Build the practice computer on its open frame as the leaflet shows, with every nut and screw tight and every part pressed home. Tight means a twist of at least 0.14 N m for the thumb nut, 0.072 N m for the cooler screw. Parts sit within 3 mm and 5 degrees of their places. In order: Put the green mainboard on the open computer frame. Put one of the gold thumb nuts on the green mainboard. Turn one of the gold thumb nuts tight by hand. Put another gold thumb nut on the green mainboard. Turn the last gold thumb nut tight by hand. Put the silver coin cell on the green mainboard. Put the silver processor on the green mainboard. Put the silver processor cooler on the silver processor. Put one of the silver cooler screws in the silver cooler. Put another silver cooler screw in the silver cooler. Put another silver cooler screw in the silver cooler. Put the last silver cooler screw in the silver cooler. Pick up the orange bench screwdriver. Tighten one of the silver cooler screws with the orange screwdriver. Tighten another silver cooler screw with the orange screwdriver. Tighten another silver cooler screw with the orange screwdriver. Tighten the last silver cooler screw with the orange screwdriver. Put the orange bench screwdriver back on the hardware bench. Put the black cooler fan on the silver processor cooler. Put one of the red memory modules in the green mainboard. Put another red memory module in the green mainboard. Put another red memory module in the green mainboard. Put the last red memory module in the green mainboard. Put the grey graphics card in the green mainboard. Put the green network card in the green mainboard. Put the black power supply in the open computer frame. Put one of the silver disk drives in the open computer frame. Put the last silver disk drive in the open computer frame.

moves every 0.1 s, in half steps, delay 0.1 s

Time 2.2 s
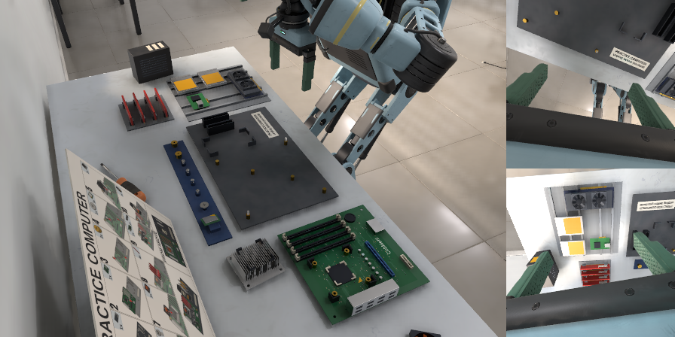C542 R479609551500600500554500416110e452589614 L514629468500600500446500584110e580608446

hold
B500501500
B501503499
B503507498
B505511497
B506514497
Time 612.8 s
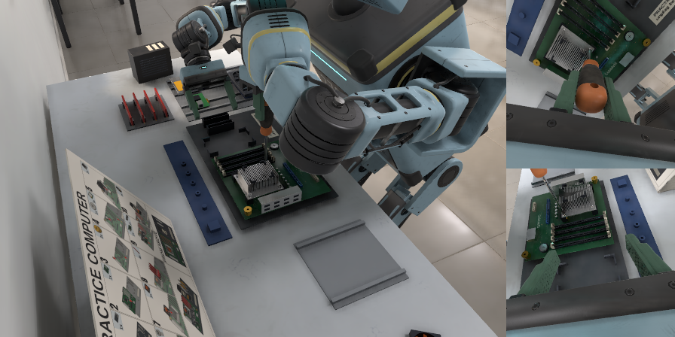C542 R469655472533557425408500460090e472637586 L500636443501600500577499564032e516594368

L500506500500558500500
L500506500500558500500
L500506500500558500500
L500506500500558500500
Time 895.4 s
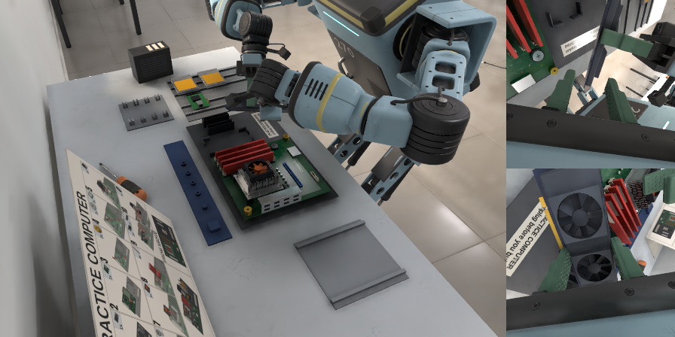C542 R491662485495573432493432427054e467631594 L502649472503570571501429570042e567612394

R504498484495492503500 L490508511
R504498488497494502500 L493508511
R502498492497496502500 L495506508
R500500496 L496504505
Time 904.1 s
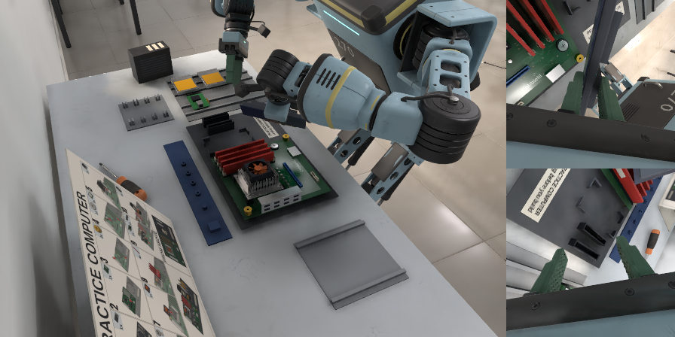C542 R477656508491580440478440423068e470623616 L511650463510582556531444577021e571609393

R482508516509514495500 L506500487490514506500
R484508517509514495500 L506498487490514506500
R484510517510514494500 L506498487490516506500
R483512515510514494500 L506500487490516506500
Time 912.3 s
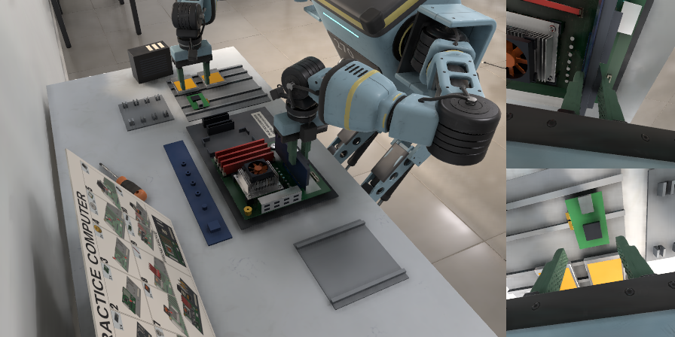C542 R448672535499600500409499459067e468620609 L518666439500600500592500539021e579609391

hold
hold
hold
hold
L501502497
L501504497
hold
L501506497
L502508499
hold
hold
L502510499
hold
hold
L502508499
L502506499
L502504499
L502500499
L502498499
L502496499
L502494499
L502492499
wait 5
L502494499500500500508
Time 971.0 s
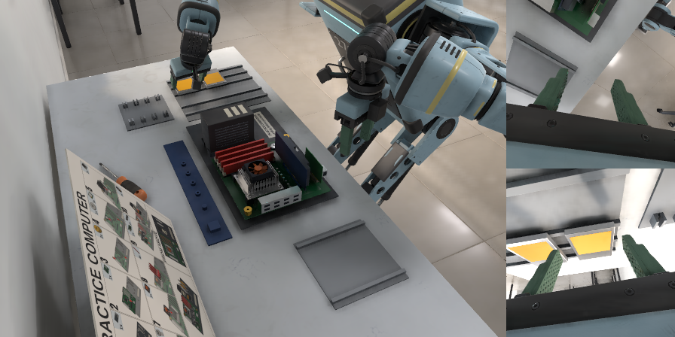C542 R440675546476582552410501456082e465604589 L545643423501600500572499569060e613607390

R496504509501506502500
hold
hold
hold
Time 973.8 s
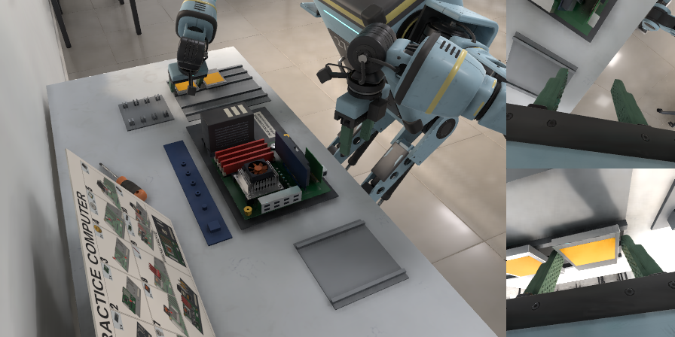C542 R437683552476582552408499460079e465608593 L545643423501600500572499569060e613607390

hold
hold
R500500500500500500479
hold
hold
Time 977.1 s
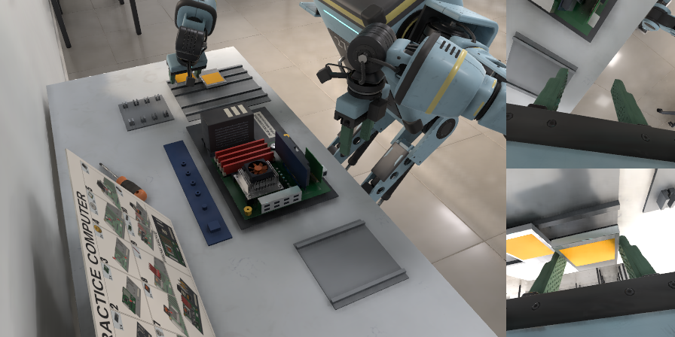C542 R437674552476582552408499460070e466604594 L545643423501600500572499569060e613607390

R501468495499500498500
R506468494496500498500
R508474490493500497500
R509482483490500495500
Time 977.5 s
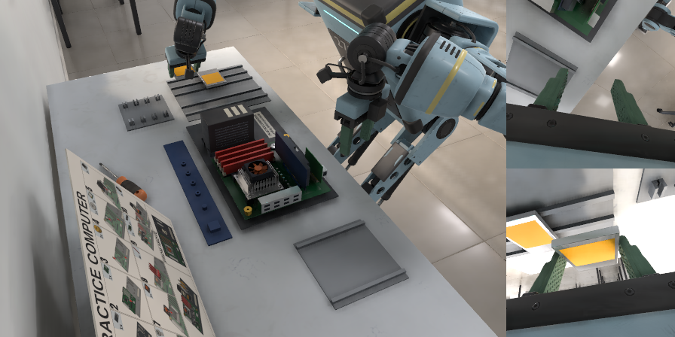C542 R437667550477583550409499460070e466600595 L545643423501600500572499569060e613607390

R509492480486500492500
R511496479481500493500
R513498478481500493500
R514498477481500493500e502496511
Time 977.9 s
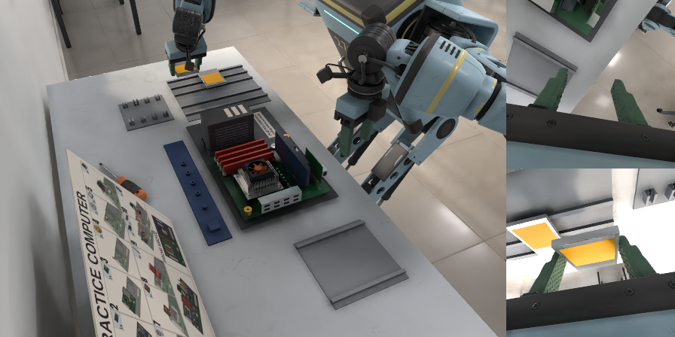C542 R440665546482590540409499460070e467601598 L545643423501600500572499569060e613607390

R513500478481500493500
R513498478481500493500
R513498478482500490500
R513496478482500490500
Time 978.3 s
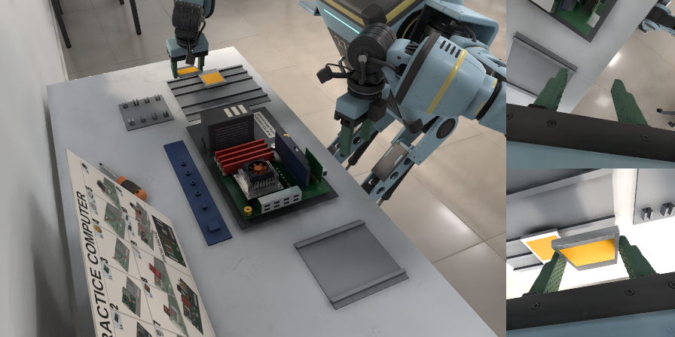C542 R443665541487595527409499460070e467601600 L545643423501600500572499569060e613607390

R513496478481502493500
R515498479481500493500
R513498478481500493500
R513496478481500493500
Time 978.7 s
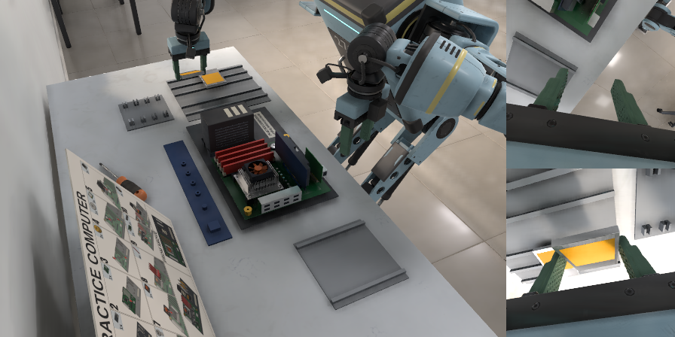C542 R445665536493599513408499460070e467602604 L545643423501600500572499569060e613607390

R513494478480500491500
R513496478480500491500
R513496478481500493500
R514496477483500491500
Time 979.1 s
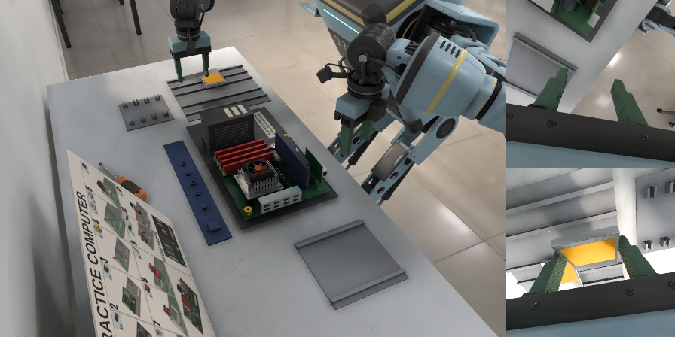C542 R448664531499600499408499460070e468605607 L545643423501600500572499569060e613607390

R512494477481500493500
R510494478480500491500
R513494478480500491500
R513494478481500493500
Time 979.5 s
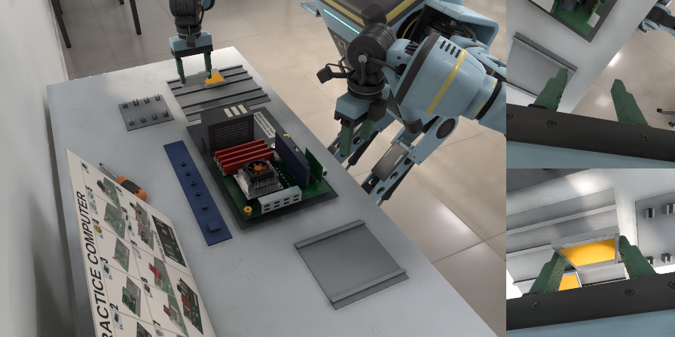C542 R451663526506599485408499460070e468607609 L545643423501600500572499569060e613607390

R514494477481500493500
R513494476483500491500
R512494477483500491500
R513496478480500491500e503508512
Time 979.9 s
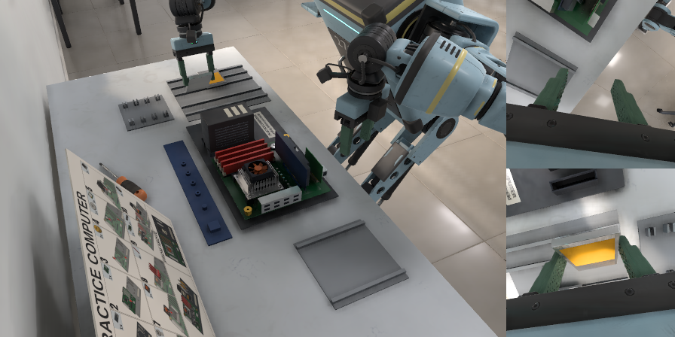C542 R453661521511595471408499461070e468610611 L545643423501600500572499569060e613607390

R515496479480500491500
R513492478481500493500
R513492478481500493500
R514494477480500491500
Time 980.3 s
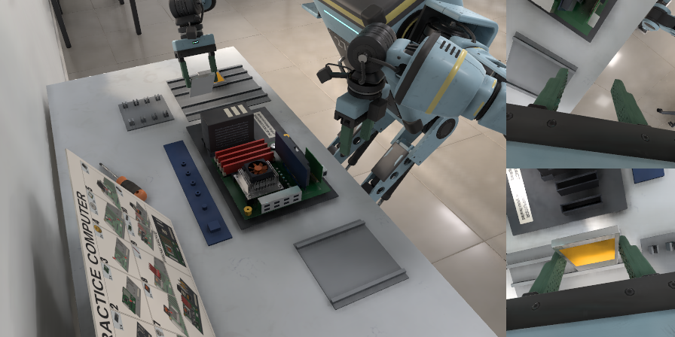C542 R456660516517589458408499461070e469612613 L545643423501600500572499569060e613607390

R512494477480500491500
R512492477481500493500
R513492478481500493500
R513492478481500493500
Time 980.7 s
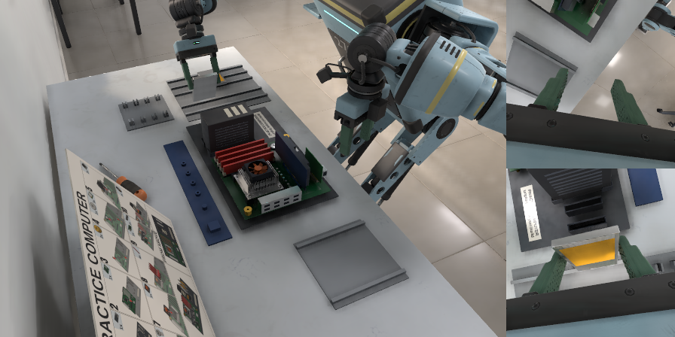C542 R459659511522581446408499461070e469616615 L545643423501600500572499569060e613607390

R511492479481500493500
R512492481480500491500
R511492479480500491500
R513492478483500491500
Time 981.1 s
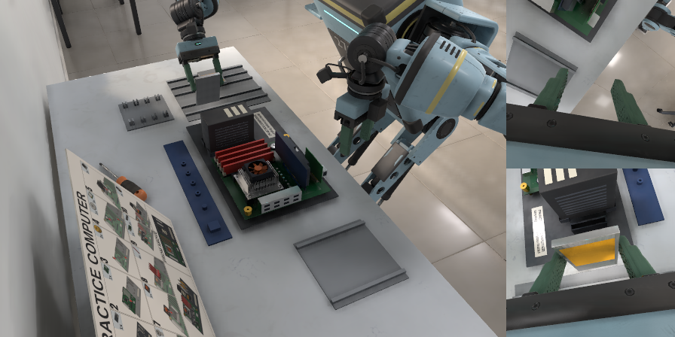C542 R462657507527571435408499461070e470621616 L545643423501600500572499569060e613607390

R514492477483500491500
R516492476481500493500
R516496472487500494500
R515500467493500497500
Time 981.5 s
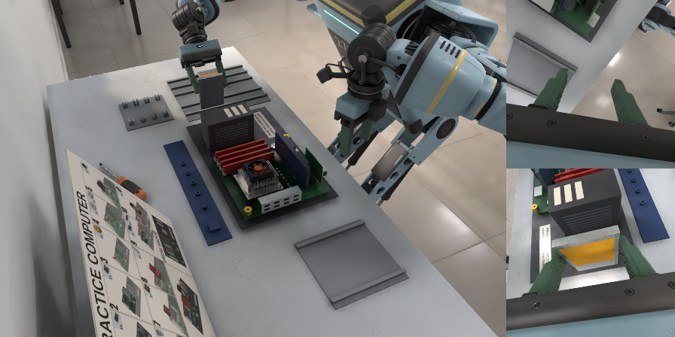C542 R465655501531560426408499461070e470625615 L545643423501600500572499569060e613607390

R515502463495500499500e492500475
R517504462
R515504467
R512506474
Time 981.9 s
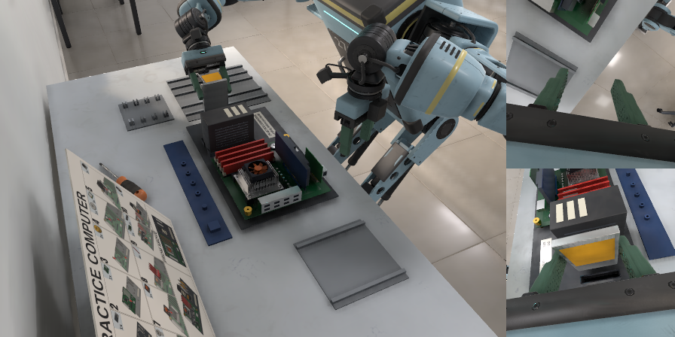C542 R468656493531558425408499461070e468625609 L545643423501600500572499569060e612607390

R506508482
R504512491
R502512496
R500508500
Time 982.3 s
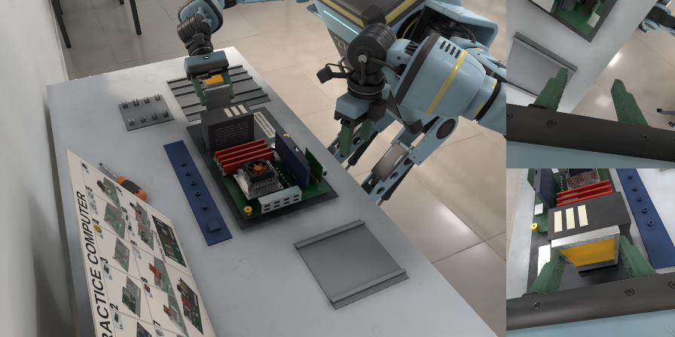C542 R469658490531558425408499461070e468626607 L545643423501600500572499569060e612607390

hold
R500500500
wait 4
R500500500
R501502502
R501504502
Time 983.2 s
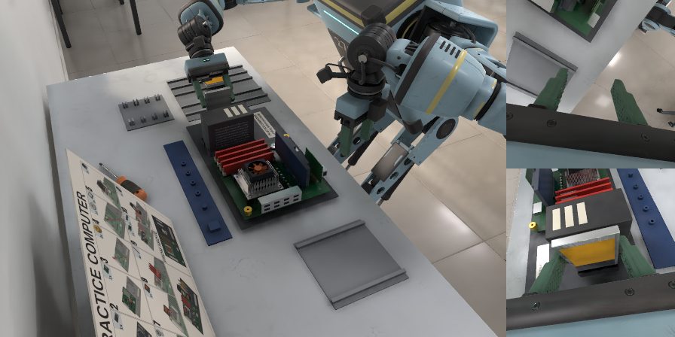C542 R469659490531558425408499461070e468627607 L545643423501600500572499569060e612607390

R501504502501500497500
R500504500
hold
R500502500
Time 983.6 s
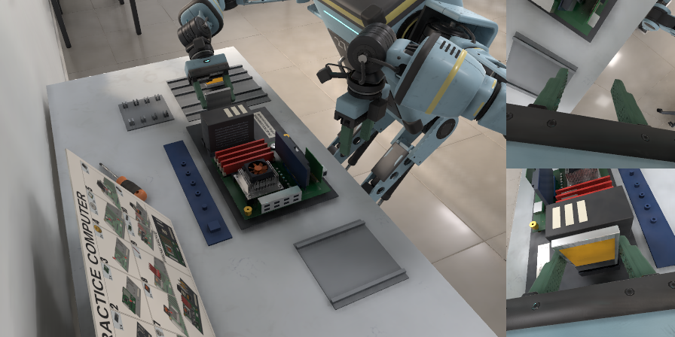C542 R470660490532558425408500461070e468627607 L545643423501600500572499569060e612607390

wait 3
R500500500
R500502500
R500502500500502500500
hold
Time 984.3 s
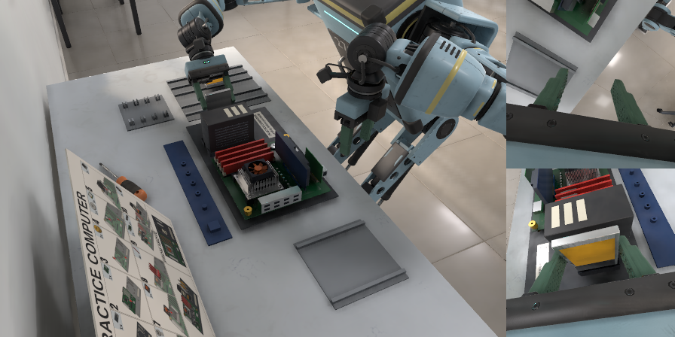C542 R470661490531558425408500462070e468628607 L545643423501600500572499569060e612607390

R498502501
hold
R500504500
R500504500
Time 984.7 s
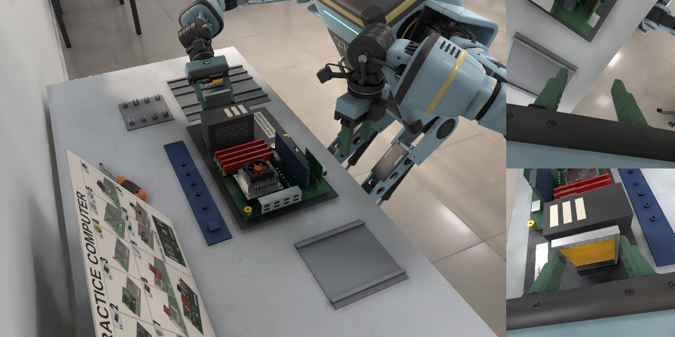C542 R469661490531558424408500462070e468628607 L545643423501600500572499569060e612607390

R500506500
R499504498
R500506500
R500504500
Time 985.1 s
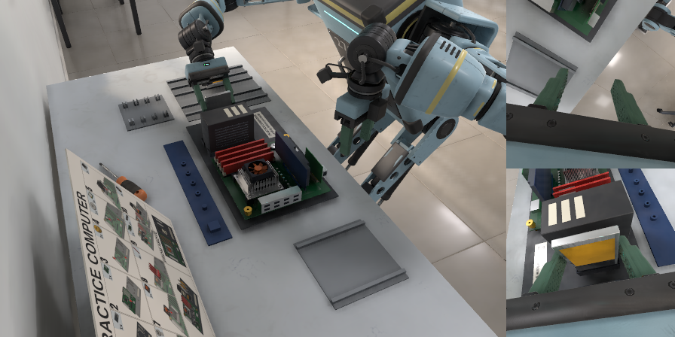C542 R469662490531558424408500462070e468628607 L545643423501600500572499569060e612607390

R500504500
hold
R500502500
R500504500
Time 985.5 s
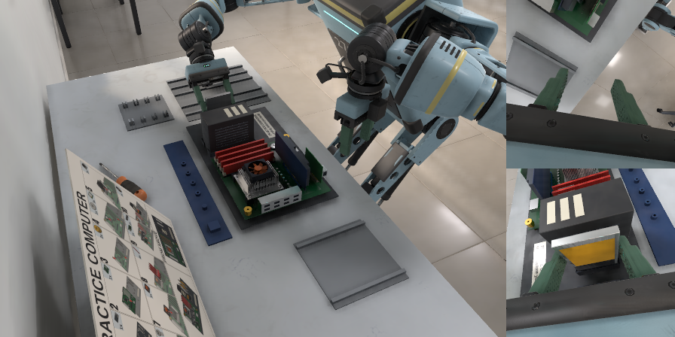C542 R469663490531558425408500462070e468629606 L545643423501600500572499569060e612607390

R500504500
R500504500
R501504502
R501504502
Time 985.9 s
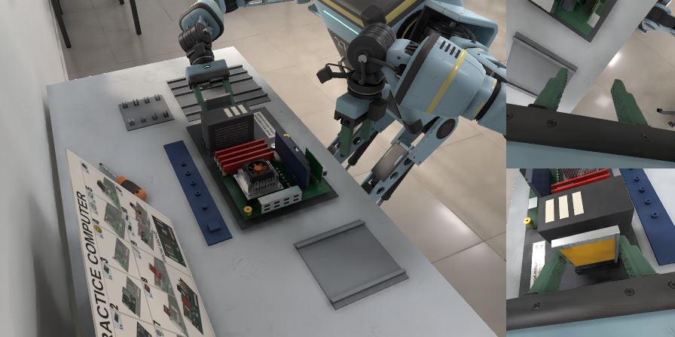C542 R469664490531558424408500462070e468629607 L545643423501600500572499569060e612607390

R501504502
R500504500
R500504500
R500504500
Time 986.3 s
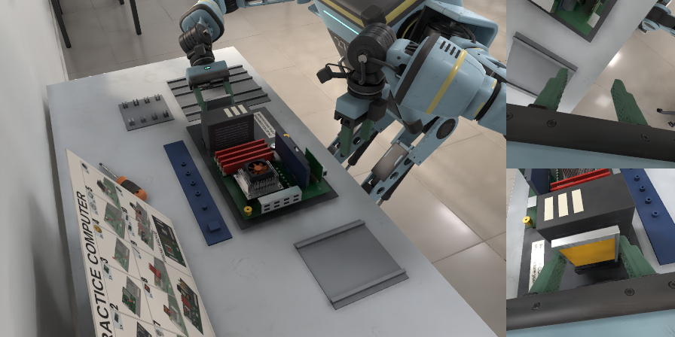C542 R469665490531558424408500462070e469630606 L545643423501600500572499569060e612607390

R500504500
R500504500
R501506502
R501506502
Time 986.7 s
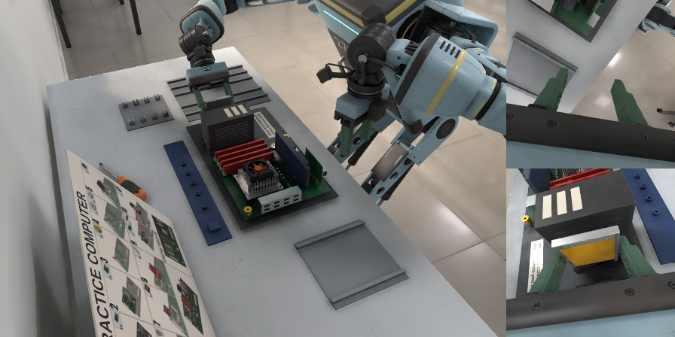C542 R469666490531557424408500462070e469630607 L545643423501600500572499569060e612607390

R500504500
R500506500
R500508500
R500510500
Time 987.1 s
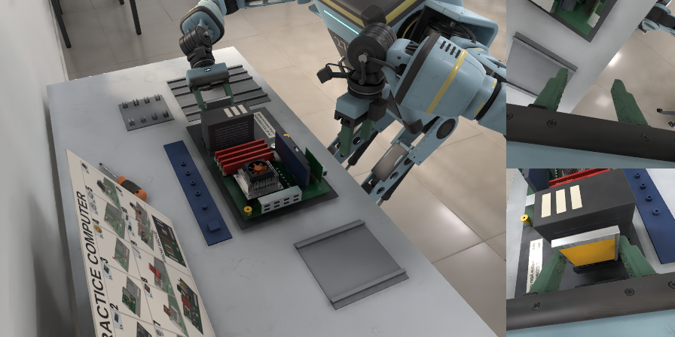C542 R469666490531557424408500462070e469631606 L546643423501600500572499569060e612607390

hold
R500512500
R500500500
hold
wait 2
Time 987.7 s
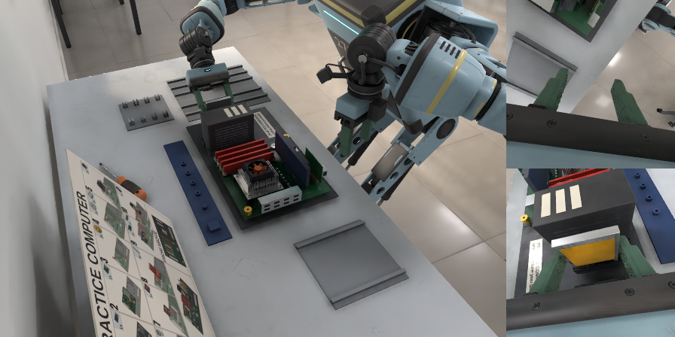C542 R469666490531557424408500462070e469631607 L546643423501600500572499569060e612607390

hold
hold
hold
R500502500
hold
R498504501
R498506501
hold
R501508502
R501510502
hold
R501512502
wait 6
R500510500
R501508502
R501506502
R501504502
R501502502
R501498502
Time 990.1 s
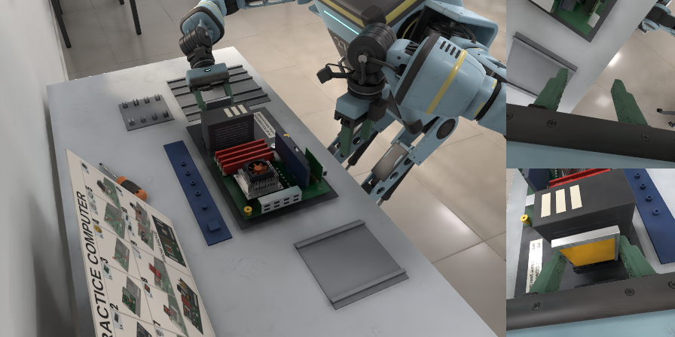C542 R469666490531557424408500462070e469631607 L545643423501600500572499569060e612607390

R501496502
hold
R501494502
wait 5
R499494503500500500504
R499496503500500500514
R499498503500500500504
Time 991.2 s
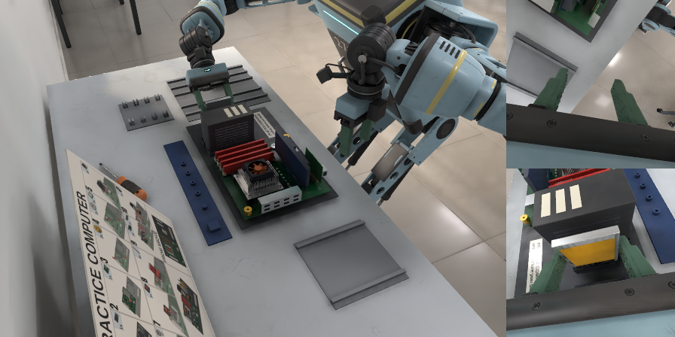C542 R469666490531557424408500462076e469631607 L545643423501600500572499569060e612607390

hold
R502502499500500500503
R502502499
hold
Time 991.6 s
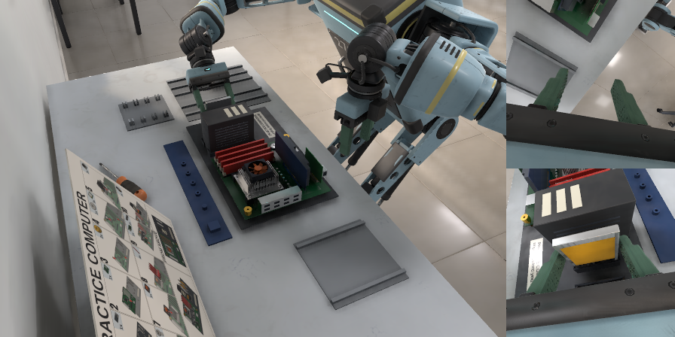C542 R470666490531557424408500462081e469631607 L545643423501600500572499569060e612607390

hold
hold
R498498504
R496492509
R493486516
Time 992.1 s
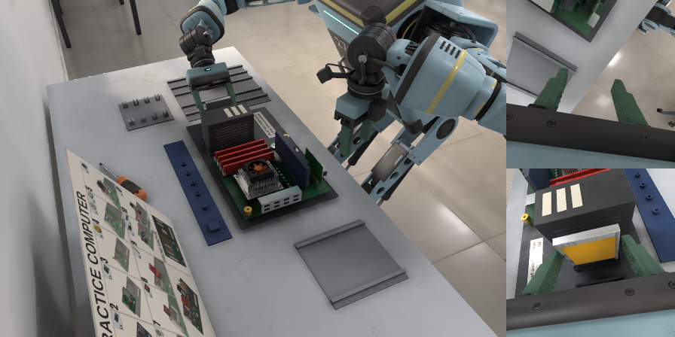C542 R469666491531557424408500462081e469631608 L545643423501600500572499569060e612607390

R488482523
R487482529503500501500
R487482533505500501500
R488490535510500505500
